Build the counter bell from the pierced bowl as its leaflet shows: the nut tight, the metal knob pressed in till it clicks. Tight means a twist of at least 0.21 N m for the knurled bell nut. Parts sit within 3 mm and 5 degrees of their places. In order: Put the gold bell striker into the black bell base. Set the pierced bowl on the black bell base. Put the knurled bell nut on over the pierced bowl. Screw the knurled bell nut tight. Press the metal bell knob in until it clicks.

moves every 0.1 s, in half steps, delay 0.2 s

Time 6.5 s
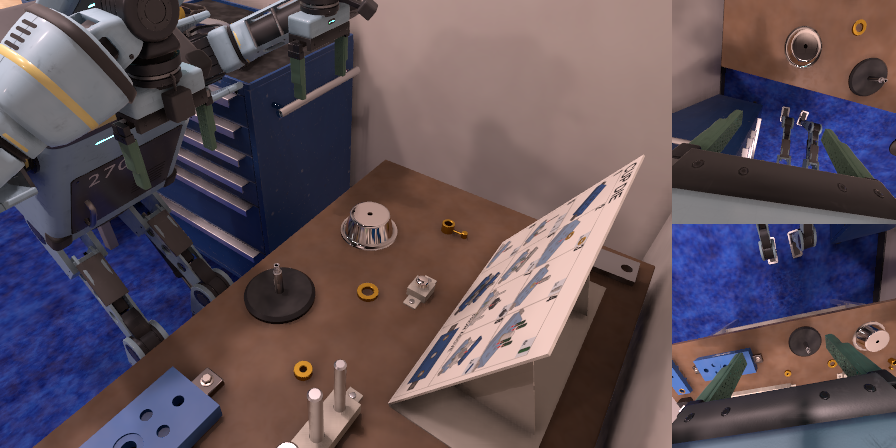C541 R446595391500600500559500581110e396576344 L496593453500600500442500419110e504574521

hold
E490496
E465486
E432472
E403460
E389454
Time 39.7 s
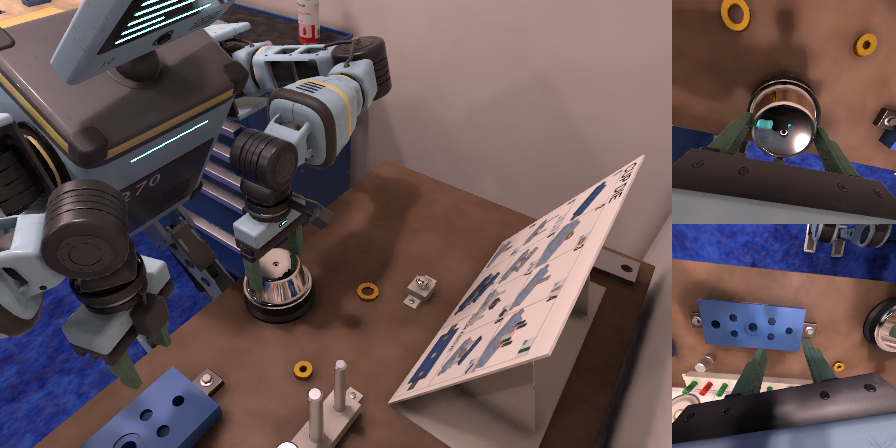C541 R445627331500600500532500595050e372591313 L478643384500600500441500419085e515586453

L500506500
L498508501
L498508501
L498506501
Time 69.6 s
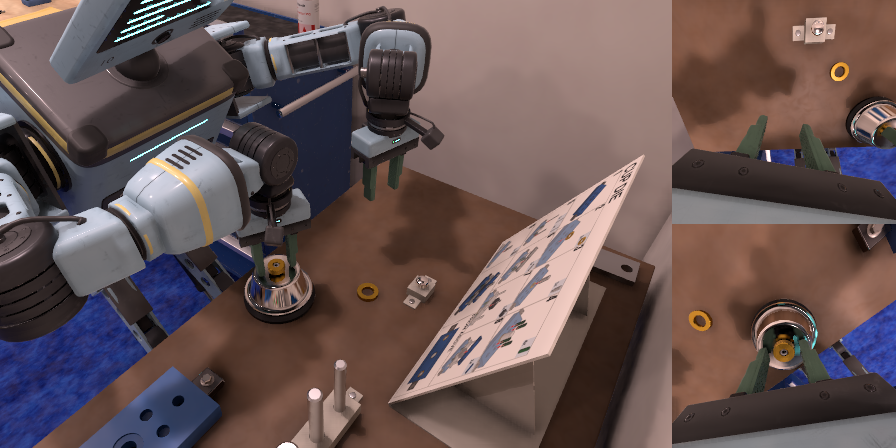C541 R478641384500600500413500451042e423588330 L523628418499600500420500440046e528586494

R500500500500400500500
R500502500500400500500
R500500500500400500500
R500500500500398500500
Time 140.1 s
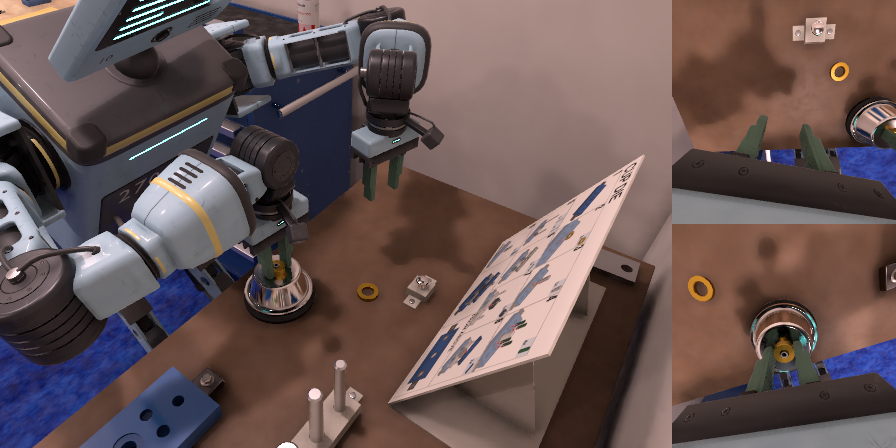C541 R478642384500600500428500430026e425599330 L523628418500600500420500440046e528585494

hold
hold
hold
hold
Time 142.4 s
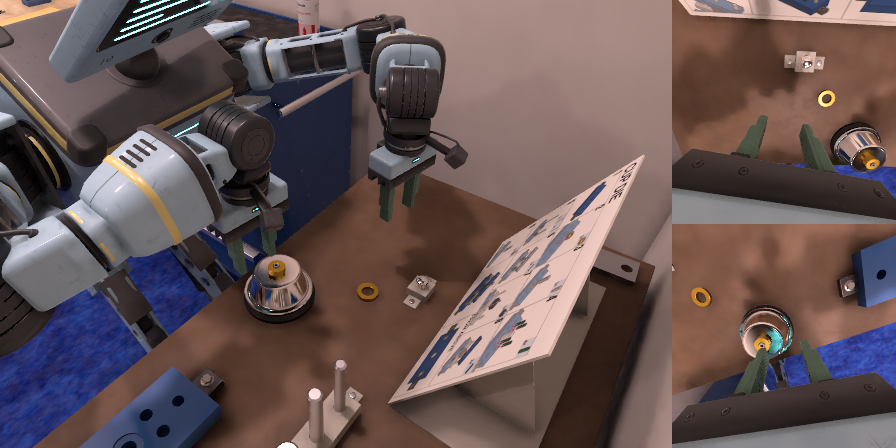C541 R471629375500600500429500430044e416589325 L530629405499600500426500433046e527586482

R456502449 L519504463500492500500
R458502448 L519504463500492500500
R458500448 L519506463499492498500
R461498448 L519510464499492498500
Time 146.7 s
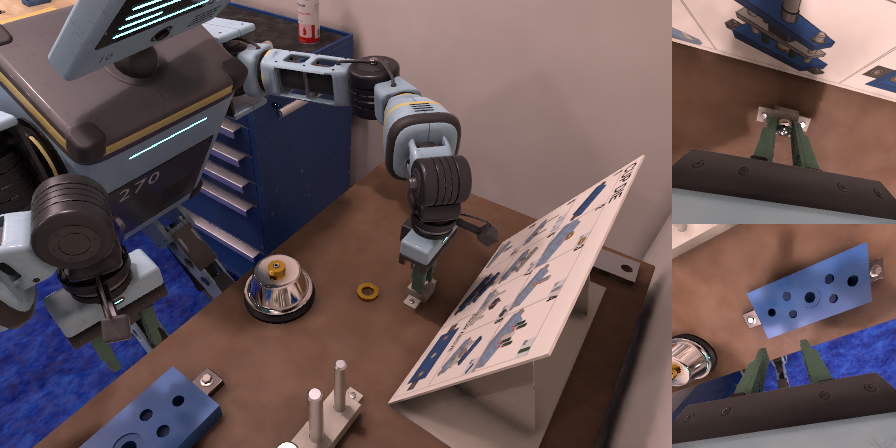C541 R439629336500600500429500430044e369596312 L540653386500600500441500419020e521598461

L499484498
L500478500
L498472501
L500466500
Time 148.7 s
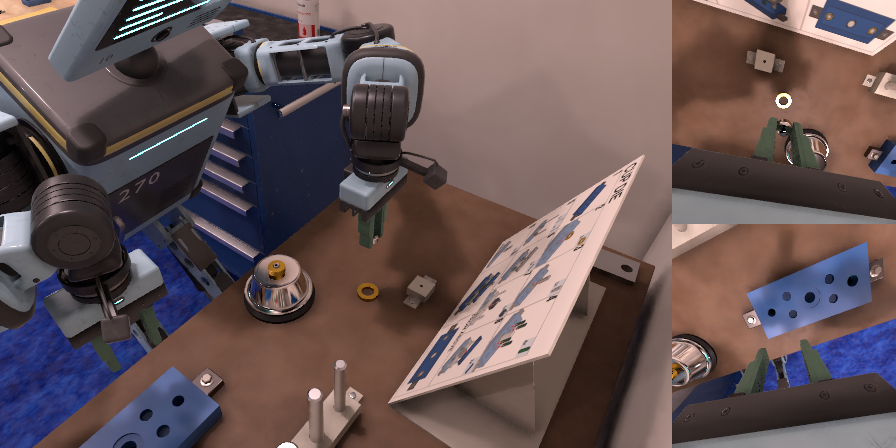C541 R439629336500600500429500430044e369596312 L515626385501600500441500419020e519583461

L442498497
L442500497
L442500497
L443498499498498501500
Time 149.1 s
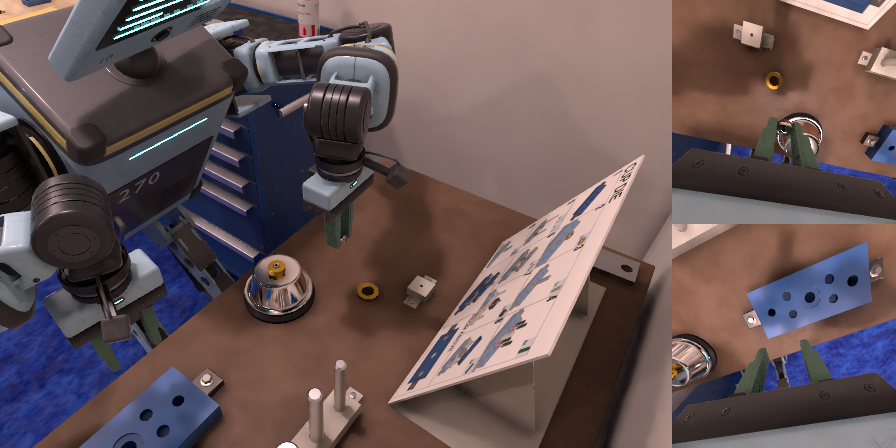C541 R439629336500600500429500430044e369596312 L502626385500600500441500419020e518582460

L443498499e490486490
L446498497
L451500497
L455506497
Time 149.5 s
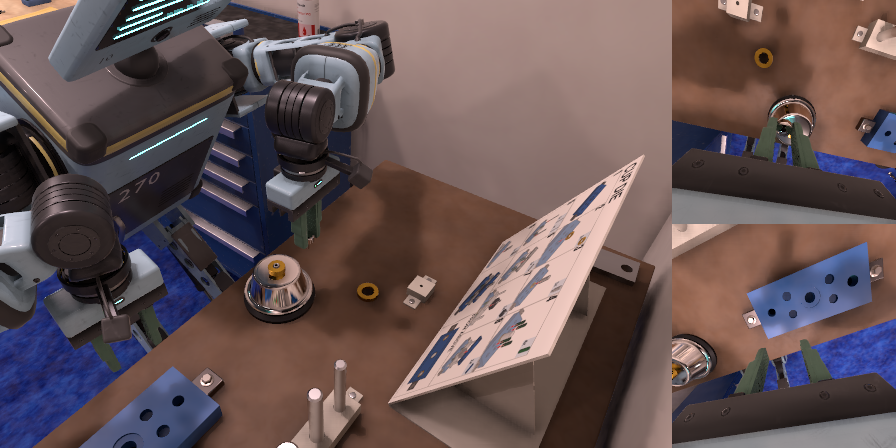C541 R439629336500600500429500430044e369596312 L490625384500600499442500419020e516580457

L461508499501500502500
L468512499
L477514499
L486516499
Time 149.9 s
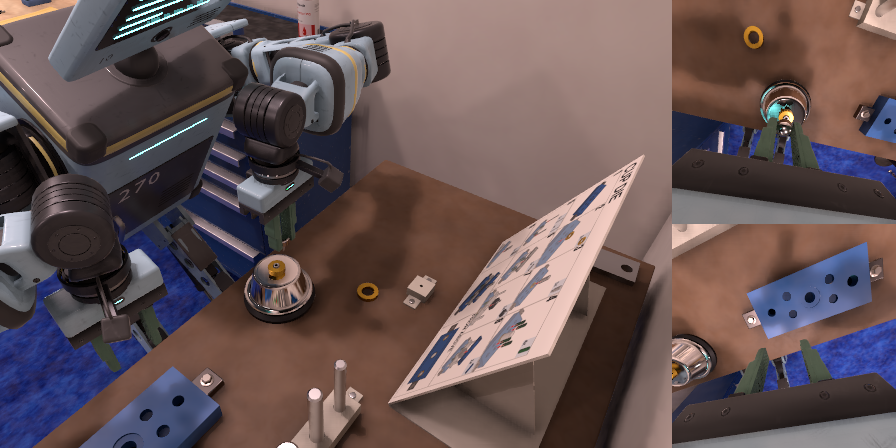C541 R439629336500600500429500430044e369596312 L481627384500600500442500419020e514579454

L493516499
L497514499
L500510500
hold
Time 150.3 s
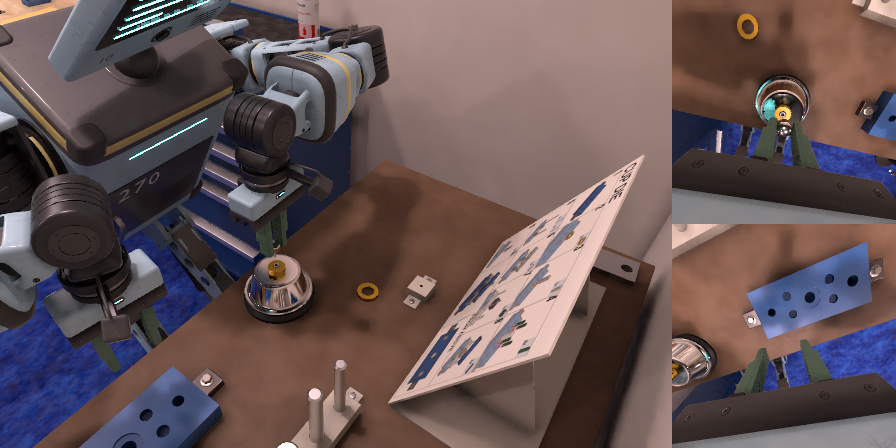C541 R439629336500600500429500430044e369596312 L478630384500600500442500419020e513580453

hold
hold
L501504502
L501508502
L501512502
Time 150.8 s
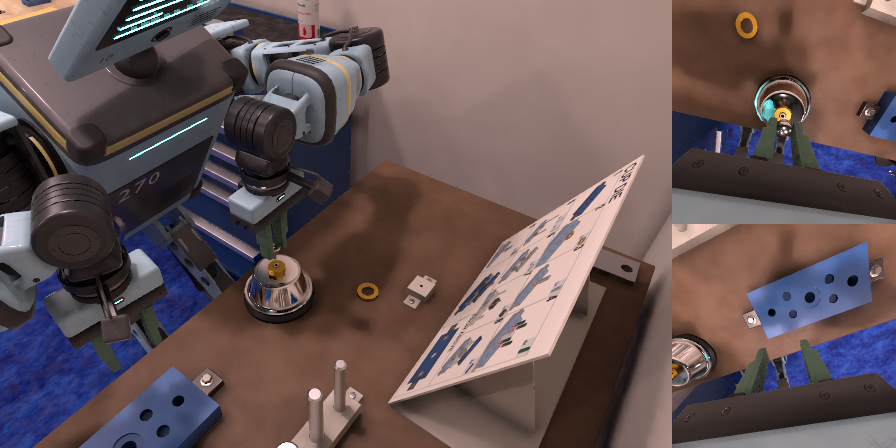C541 R439629336500600500429500430044e369596312 L478631384500600500442499419020e513581453

L501512502
L503512501
L503510501
hold
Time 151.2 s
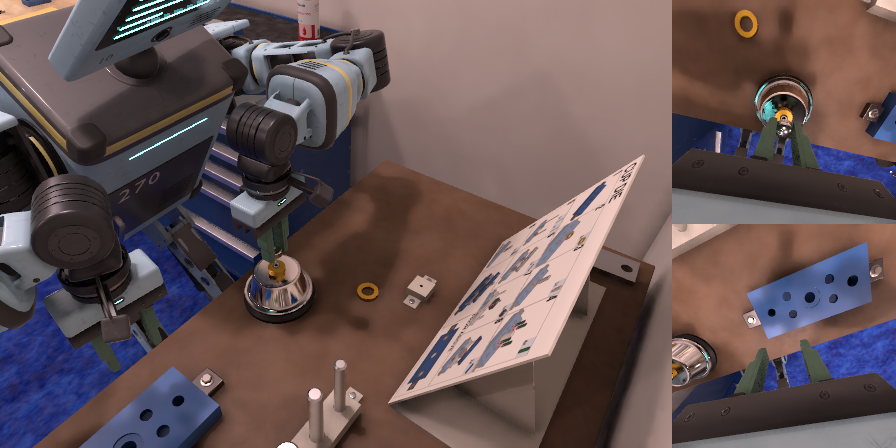C541 R439629336500600500429500430044e369596312 L478634384500600500442500419020e514582453

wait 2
L498500501
hold
L497500499
L497502499
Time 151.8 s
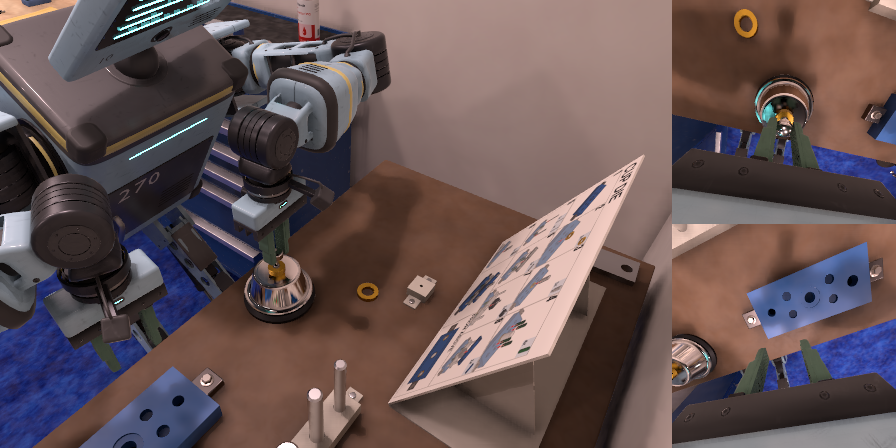C541 R439629336500600500429500430044e369596312 L479635384500600500442500419020e514583453

hold
hold
hold
hold
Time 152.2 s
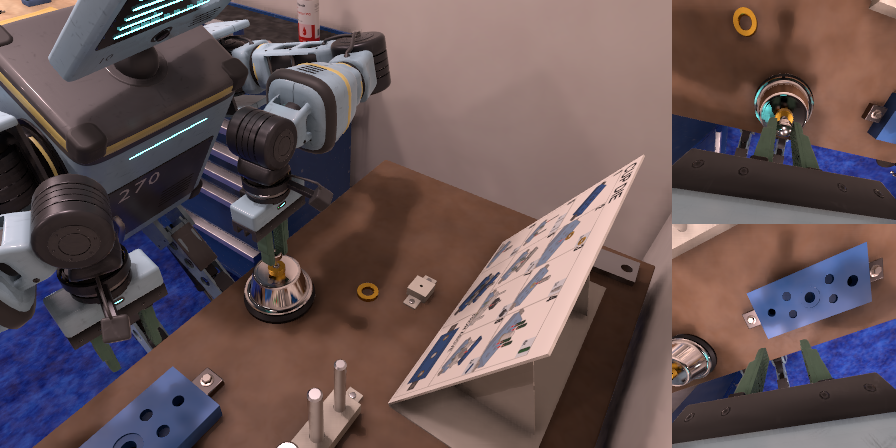C541 R439629336500600500429500430044e369596312 L478635384500600500442499419020e514583453

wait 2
L500502500
L500504500
L500506500
L500506500
L500506500
L500506500
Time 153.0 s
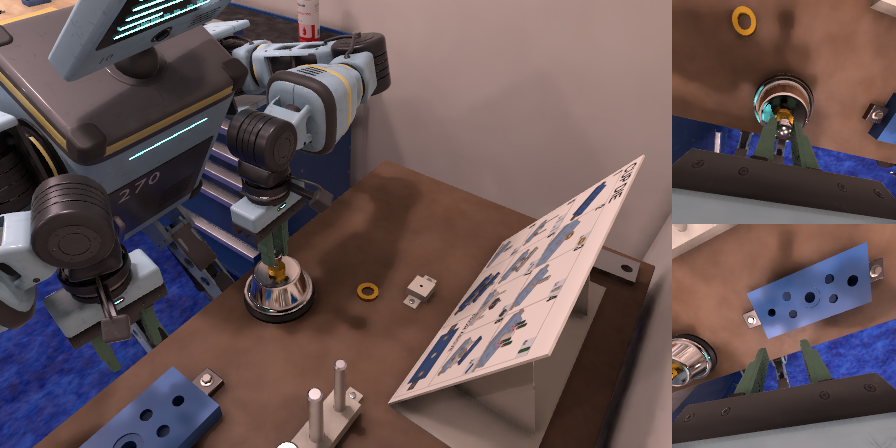C541 R439629336500600500429500430044e369596312 L478636384500600500442499419020e514584453

L500508500
L500508500
L500508500
L500506500
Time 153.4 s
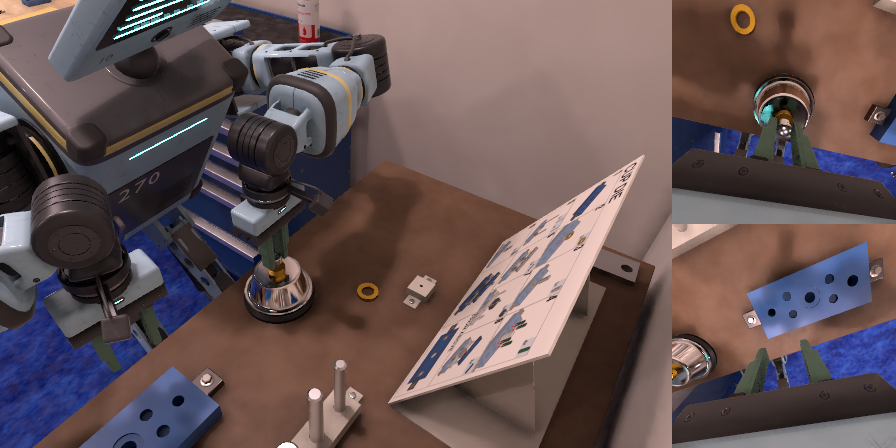C541 R439629336500600500429500430044e369596312 L478637384500600500442499419020e514584453

L500508500
L498508501
L498512501
L498514501
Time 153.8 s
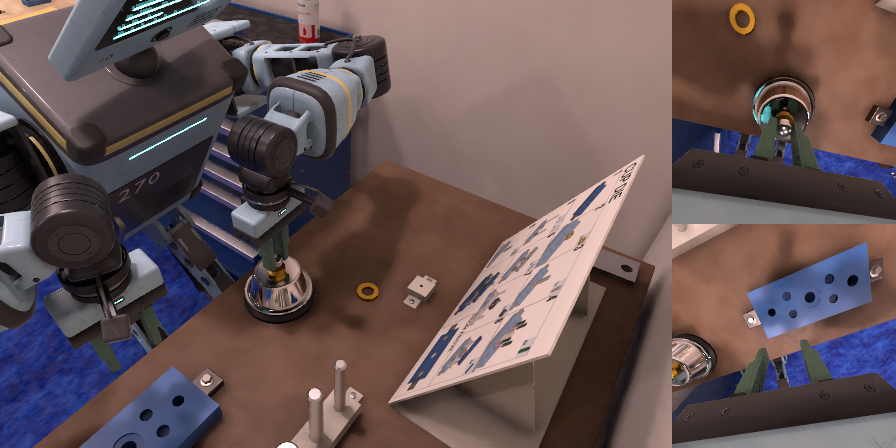C541 R439629336500600500429500430044e369596312 L478638384500600500442500419020e514585453

L500500500
hold
hold
hold
hold
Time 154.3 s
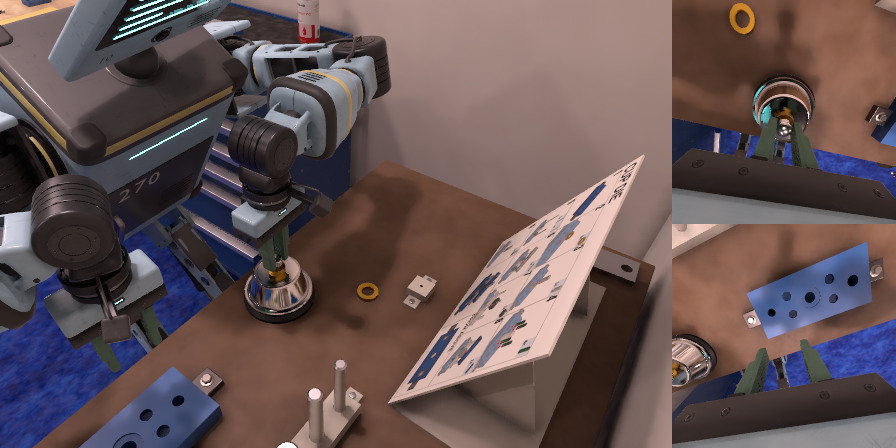C541 R439629336500600500429500430044e369596312 L478638384500600500442499419020e515585453

hold
L498502501
L498504501
L498506501
L498508501
hold
hold
hold
hold
hold
L498506501
L500504500
L500502500
L498500501
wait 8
L498498501
hold
hold
hold
hold
hold
hold
hold
L498498501500500500530
hold
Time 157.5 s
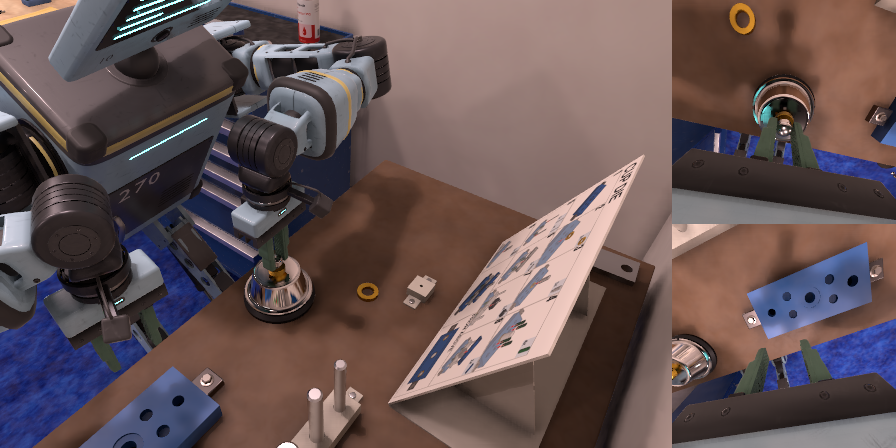C541 R439629336500600500429500430044e369596312 L478638384500600500442499419020e515585453

L500498500
hold
hold
hold
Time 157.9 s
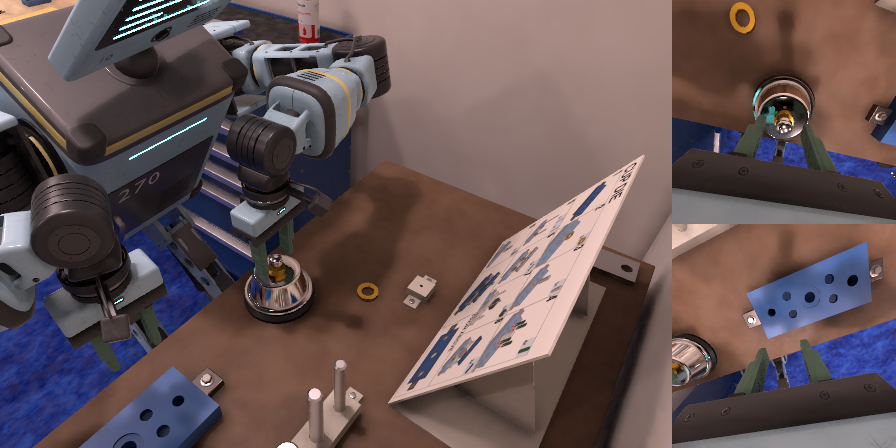C541 R439629336500600500429500430044e369596312 L478638385500600499442499419050e515585453

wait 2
Re502510499 L500494500
L500486500
L499474498
L501462497
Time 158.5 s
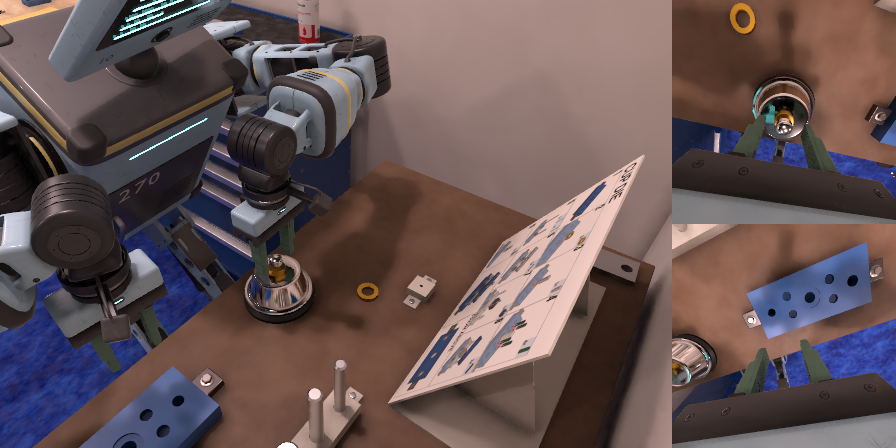C541 R439629336500600500429500430044e369597312 L478637384500600499442499419050e515585453

L502454504
L507448508
L522454524
L536468542
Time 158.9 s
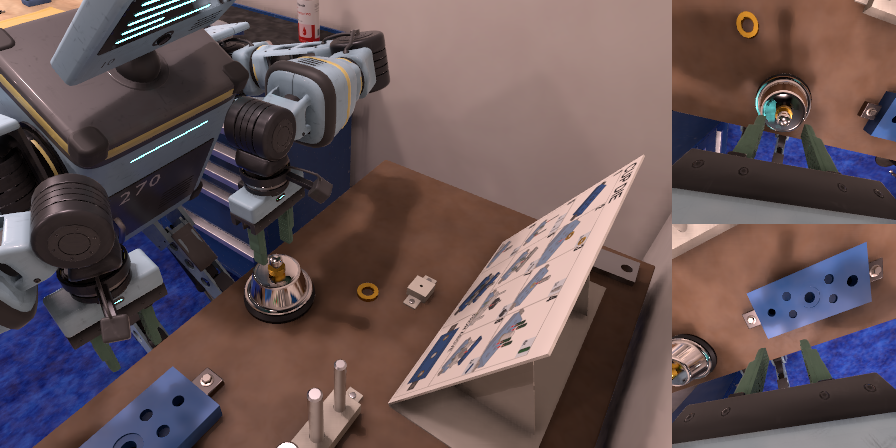C541 R439629336500600500429500430044e369597312 L478630385500600499442499419050e514582453

L545482553
L547492557502502499500
L547500558e527502563
L550504559e525502568
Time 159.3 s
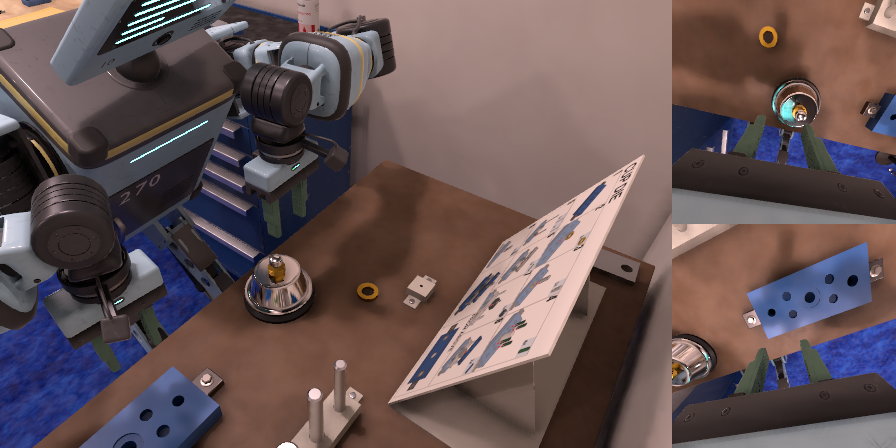C541 R439629336500600500429500430044e369597312 L485622392500600499442499419050e518579461

L552502558
L551498557
L547496554
L547496554
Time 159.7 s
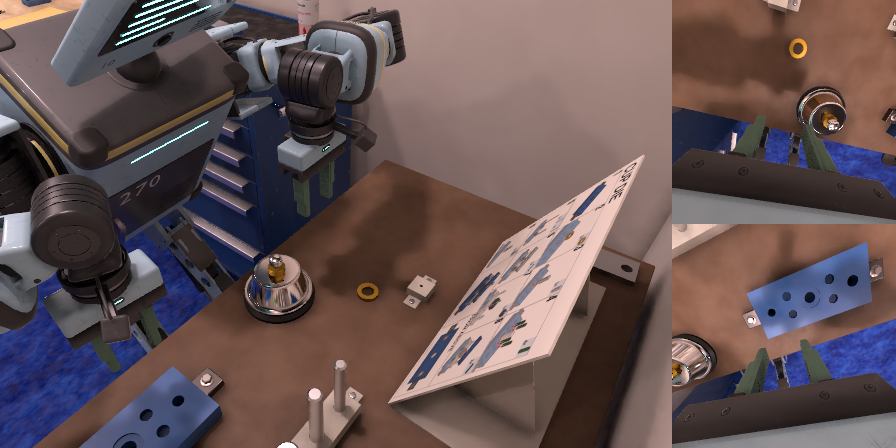C541 R439629336500600500429500430044e369598312 L496623405500600500441500419050e523580475

L544496551
L539498547
L533498539
L526498531e501500536
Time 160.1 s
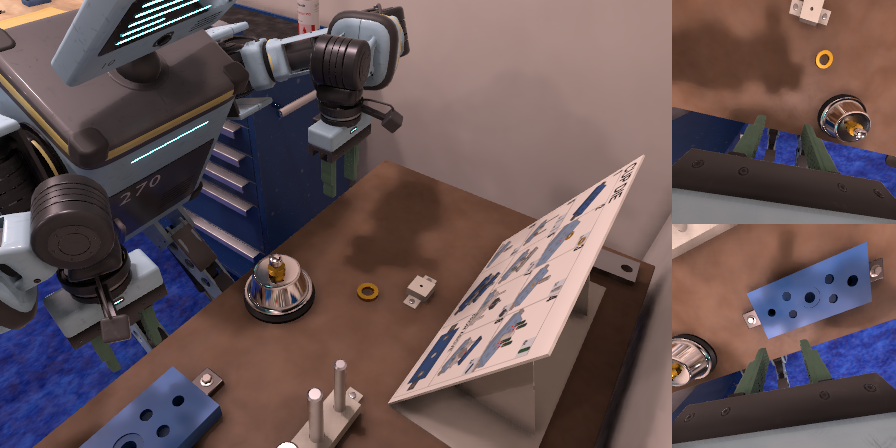C541 R439629336500600500429500430044e369598312 L506622416500600500441500419050e527583489

L519500522
L512498514
hold
hold
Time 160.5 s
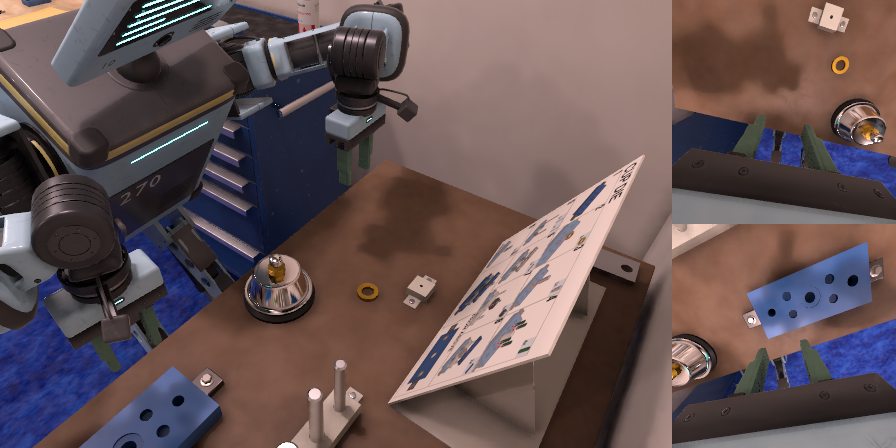C541 R439629336500600500429500430044e369598312 L512621423500600500441500419050e527584496

hold
hold
hold
hold
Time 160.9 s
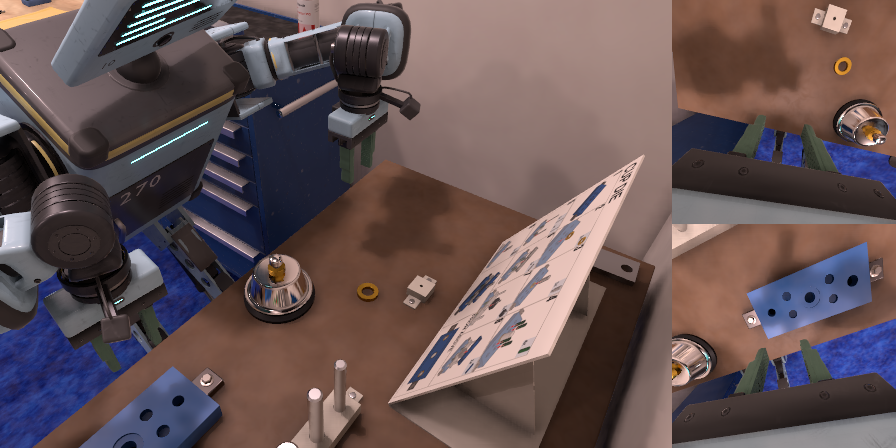C541 R439629336500600500429500430044e369598312 L512621424500600500441500419050e527584497

hold
hold
hold
hold
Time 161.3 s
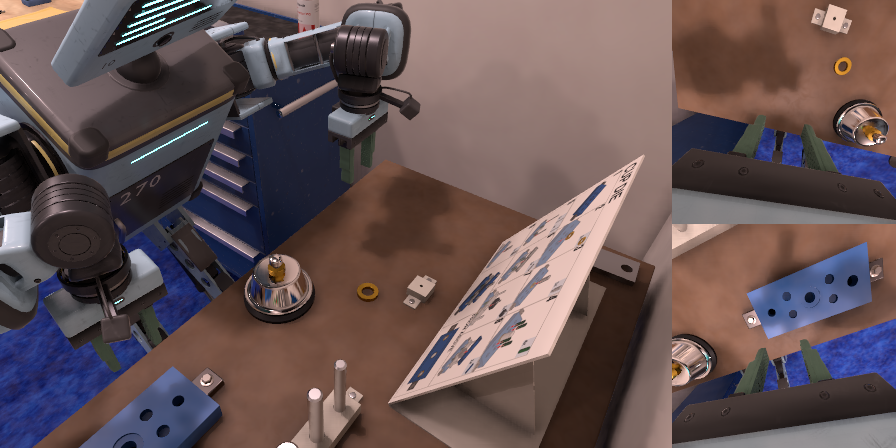C541 R439629336500600500429500430044e369598312 L512621424500600500441500419050e527584497

hold
hold
hold
hold
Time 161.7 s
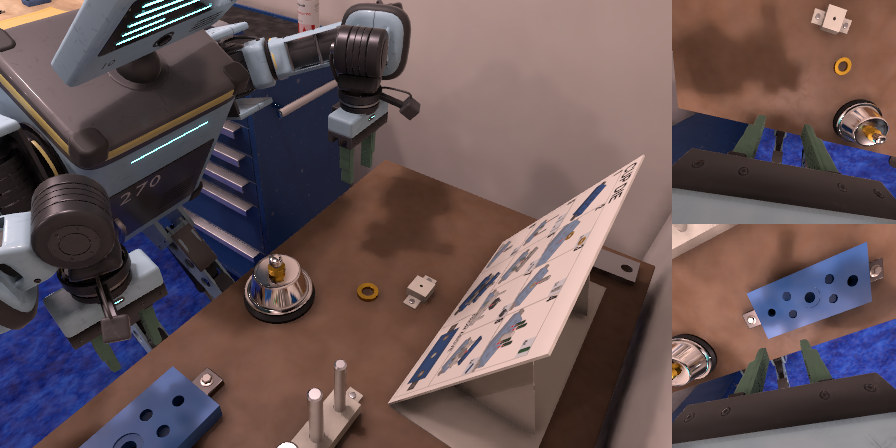C541 R439629336500600500429500430044e369598312 L512621424500600500441500419050e527584497

done
